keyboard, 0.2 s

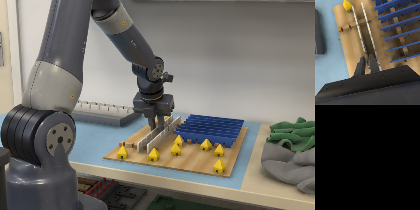R 7 340 1103, 14 91 40, 95 0 -32, 15. Base. Camera 1171, 0 23 97, 100 -2 0

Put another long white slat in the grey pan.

> x13
